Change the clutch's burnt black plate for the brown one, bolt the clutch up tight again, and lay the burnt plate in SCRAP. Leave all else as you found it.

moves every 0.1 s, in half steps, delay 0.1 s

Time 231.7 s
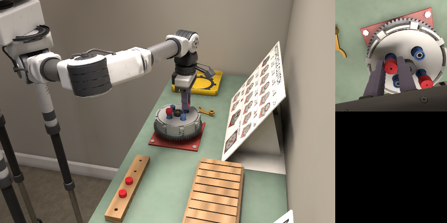C531 R512642496500600500470500405020e452577428

R498498502500620500500
R496498503500620500500
R496498503500612500515
R496496503500582500514e499486504
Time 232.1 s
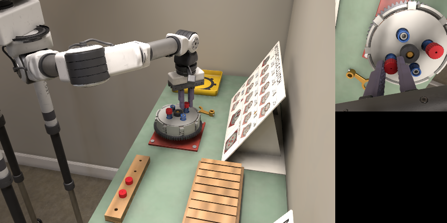C531 R511642496500600500403500474020e451571429

R496496503500548500500
R496496503500522500500
R496496503500500500500
R500500500500452500500
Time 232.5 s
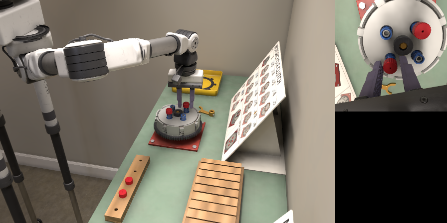C531 R511642496500600500401500515029e451569430

R502502500500406500500
R502500502500386500500
R500500500500382500500
R500500500500382500500
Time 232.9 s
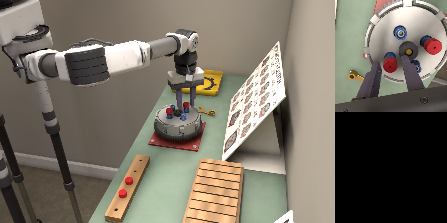C531 R511642496500600500409500459034e452572429

R500500500500382500500
R500502500500382500500
R500502500500382500500
R500500500500382500500
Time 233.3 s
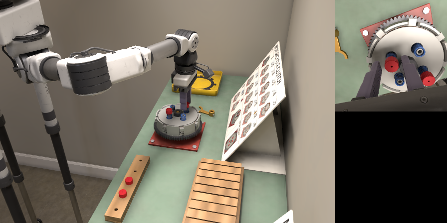C531 R511642496500600500475500403034e452577428

R500500498500382500500
R500500500500382500500
R500500500500382500500e504526497
R500500500500382500500
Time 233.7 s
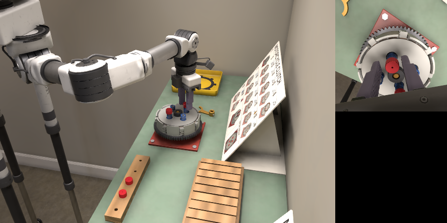C531 R511642496500600500560500420034e453581427

R500502500500384500500
R500500500500382498500
R500500502500382500500
R500500500500382500500
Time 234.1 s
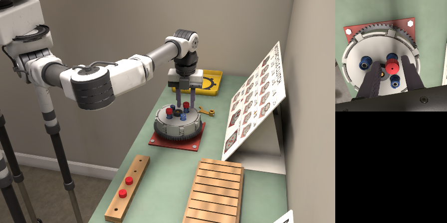C531 R511642496501600500600499496034e453586427

R500500498500382500500
R500500498500382500500
R502500500500382500500
R502500500500384500500
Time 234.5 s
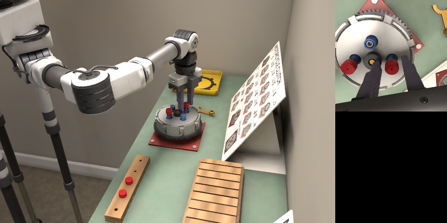C531 R511642496500600500566499575034e453588427

R500498500500382500500
R500500500498382500500
R500500502498388500466
R500500502500418500500e505514503
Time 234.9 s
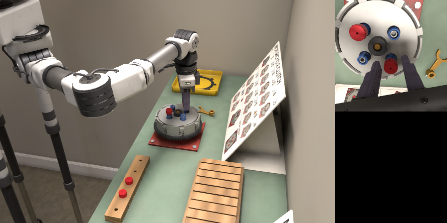C531 R511642496500600500483500599034e454590427

R500500500500452500500
R500500498500478500500
hold
R498500502
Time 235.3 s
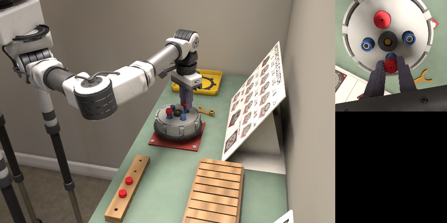C531 R512642496500600500444500583020e454592427

hold
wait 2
R496500503500550500500
R496500503500600500500
R497500505500618500500
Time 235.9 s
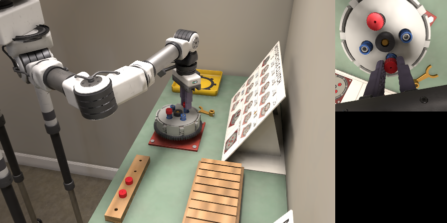C531 R512642496500600500465500594020e454592427

R497500505500620500500
R497500505500620500500
R497500505500620500500
R497500505500620500500
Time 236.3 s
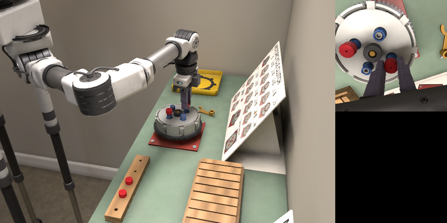C531 R512642496500600500551500586020e454589427

R495500505500620500500e498494498
R495500505500620500500
R495500505500620500500
R495500505500620500500
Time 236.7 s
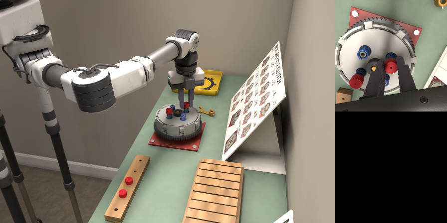C531 R512642496500600500599500514020e453587427

R497500505500620500500
R496500503500620500500
R496500503500620500500
R496500503500620500500
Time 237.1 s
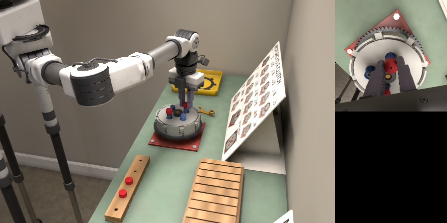C531 R512642496500600499573500432020e453583427

R496500503500620500500
R496500503500620500500e498486502
R496500503500620500500
R496500503500620500500
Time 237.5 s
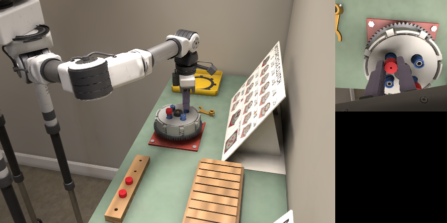C531 R511642496499600500493500400020e452580428

R496500503500620500500
R496500503500620500500
R498500502500620500500
R498500502500620500500
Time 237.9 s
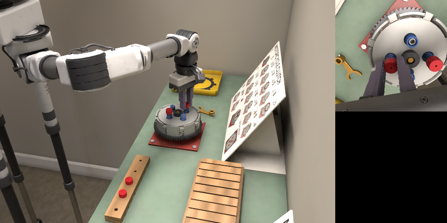C531 R511642496500600500418500443020e452575428

R498500500500616500515e497478507
R498498500500586500514
R498498500500550500500
R498498500500522500500
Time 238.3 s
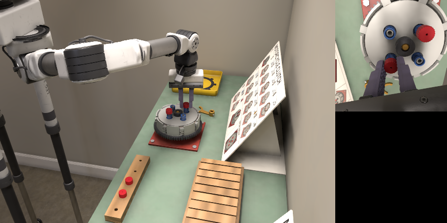C531 R511642496500600501401500510025e451570430

R498500500500500500500
R500502500500452500500
R500502500500406500500
R500500500500388500500
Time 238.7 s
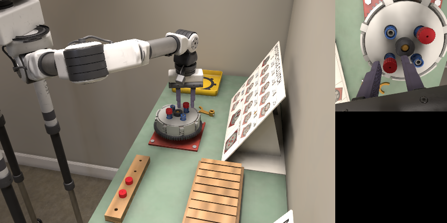C531 R511642496500600501400500490034e451570430

R500500500498384500500
R500500500500382500500
R500500500500382500500
R500500500500382500500
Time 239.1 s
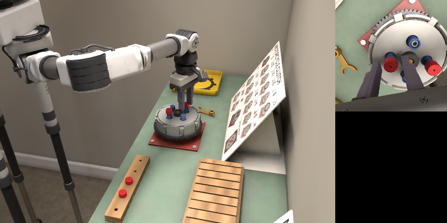C531 R511642496500600500444500417034e452575428

R500500500500382500500e506528497
R500500500500382500500
R500502500500382500500
R500500500500382500500
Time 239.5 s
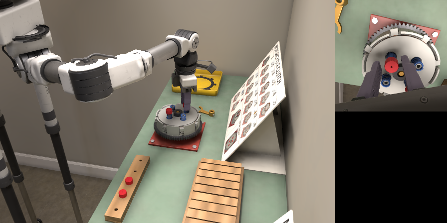C531 R511642496500600500529500404034e453581428

R500500500500382500500
R500500502500382500500
R500500500500382500500
R500500500500382500500
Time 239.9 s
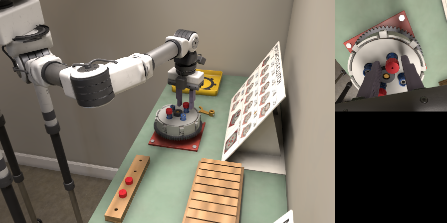C531 R511642496500600499593500463034e453584427

R500500500500382500500
R500500502500382500500
R500500502500382500500
R500500500500382500500e502518500
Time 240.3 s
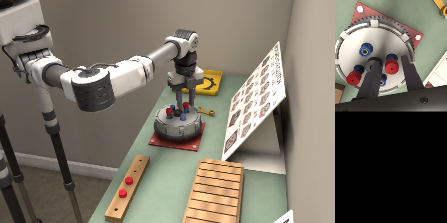C531 R511642496501600500587500549034e453587427

R500500500500382500500
R500500500500382500500
R500500498500382500500
R500500498500382500500
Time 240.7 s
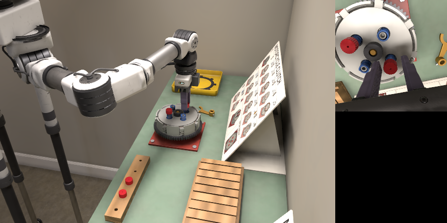C531 R511642496501600500516499599034e453590427

R500500500498388500466
R500500502498418500500
R500500502500454500500
R500500500500480500500
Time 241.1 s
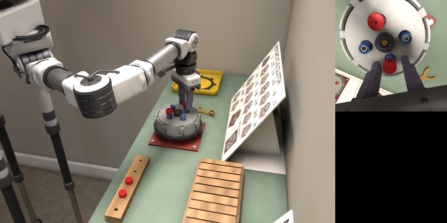C531 R511642497500600500448500585034e454591427

hold
hold
hold
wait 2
R496500503500550500500
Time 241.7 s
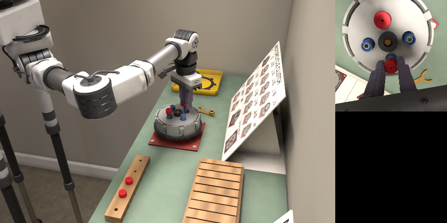C531 R511642496500600500444500583020e454591427

R496500503500598500500e500500500
R496500503500616500500
R497500505502620500500
R497500505502620500500
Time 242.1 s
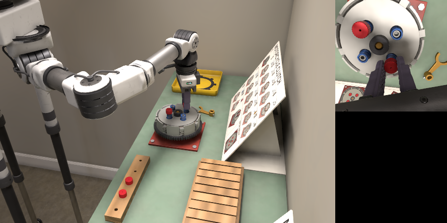C531 R512642496500600500497500600020e454591427

R497500505502620500500
R496500503502620500500
R496500503502620500500
R496500503502620500500
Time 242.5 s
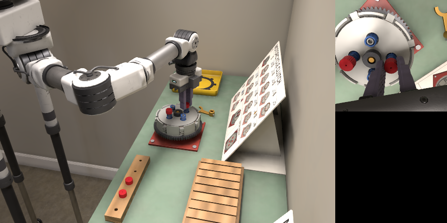C531 R512642496501600499576500564020e453588427

R496500503502620500500
R496498503502620500500e500492502
R496498503502620500500
R496498503502620500500
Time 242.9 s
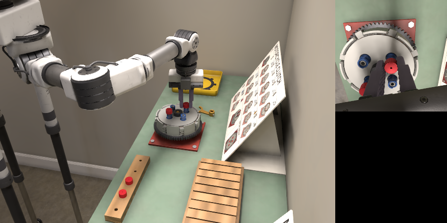C531 R512642496500600499598500481020e453585427

R496498503500620500500
R498498502500620500500
R496498503500620500500
R496500503500620500500
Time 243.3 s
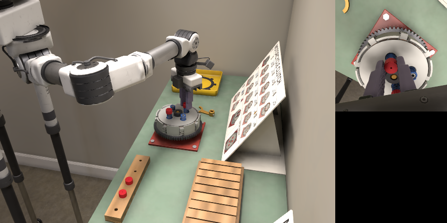C531 R512642496500600500547500412020e453582427

R496500503500620500500
R496498503500620500500e496484501
R496498503500620500500
R496498503500620500500
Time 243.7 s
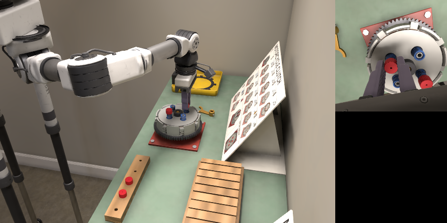C531 R512642496500600500460500408020e452578428

R497498505500620500500
R497498505500620500500
R496498503500614500514
R496498503500584500500
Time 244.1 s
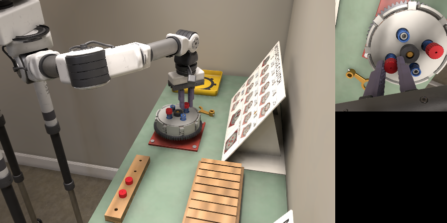C531 R511642496500600500407500463020e452572429

R496498503500550500500
R496498503500522500500
R498500500500500500500
R500500500500452500500e501518494
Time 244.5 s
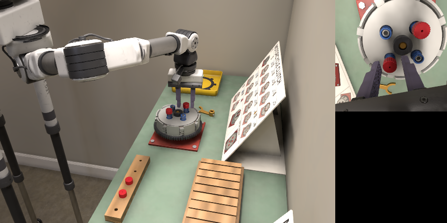C531 R511642496500600500401500516034e451569430

R500500500500406500500
R500500500500386500500
R500500500500382500500
R502500500500382500500
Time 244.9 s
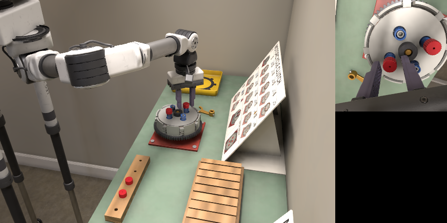C531 R511642496500600500409500459034e452573429

R502500498500384500500
R500500500500384500500
R500500500500382500500
R500500500500382500500
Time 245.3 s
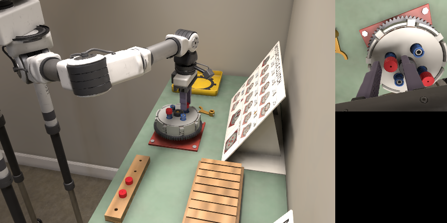C531 R511641496500600500474500403034e452578428

R502500502500382500500
R500500502500382500500
R500502500500382500500e504524497
R500502500500382500500
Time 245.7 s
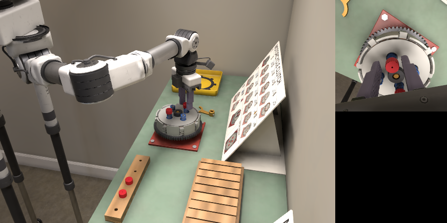C531 R511642496500600500550500413034e453582427

R500502500500382500500
R500500500500382500500
R500500500500382500500
R500500500500382500500
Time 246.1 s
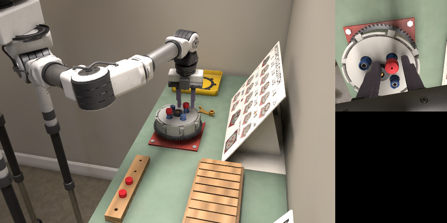C531 R511642496500600500600500496034e453586427

R500500500500382500500
R500500500500382500500
R500500500500382500500e502518500
R500500500500382500500
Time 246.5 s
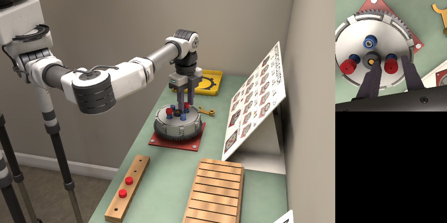C531 R511642496500600500566500575034e453588427

R500500500500382500500
R500500500500382500500
R500500500500388500466
R500500500500418500500
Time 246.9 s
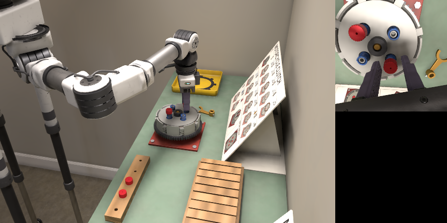C531 R511642496500600501483499598034e454591427

R500500500500452500500
R500500500500480500500
hold
R498500502500500500500
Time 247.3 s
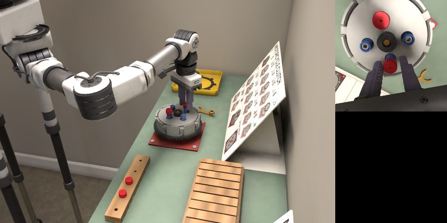C531 R511642496500600501444500583023e454592427

hold
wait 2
R498500502500548500500
R498500502500598500500
R498500502500618500500e500498500
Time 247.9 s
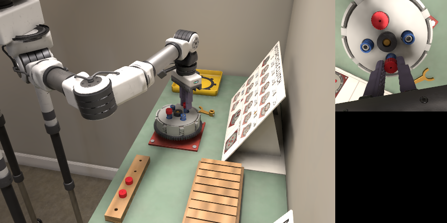C531 R512642496500600500456500590020e454591427

R498500502500620500500
R498500502500620500500
R496500503500620500500
R496500503500620500500
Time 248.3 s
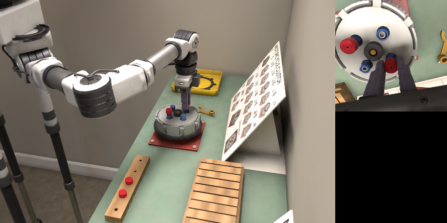C531 R512642496501600500541500591020e454590427

R496500501500620500500
R496500501500620500500
R496500503500620500500
R496500503500620500500
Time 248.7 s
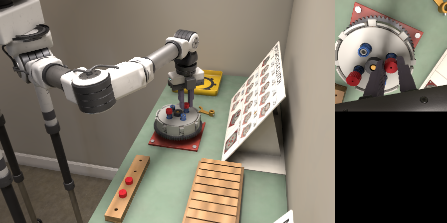C531 R512642496500600500597500525020e453587427

R496500503500620500500
R496500503500620500500
R496500503500620500500
R496500503500620500500e498490500
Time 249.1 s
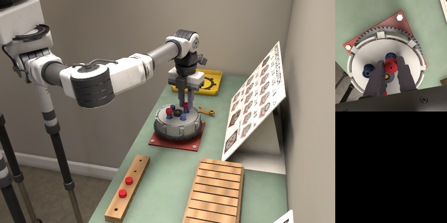C531 R512642496500600499580500440020e453584427

R496500503500620500500
R496500503500620500500
R496500503500620500500
R496500503500620500500
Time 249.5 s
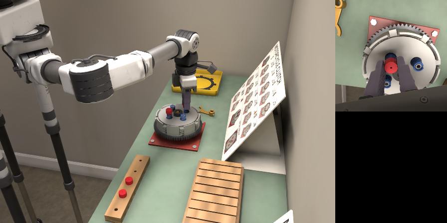C531 R512642496500600500504500400020e453581428

R496500503500620500500
R498500502500622500500
R502500502500622500500
R500500500500622500500e497480505
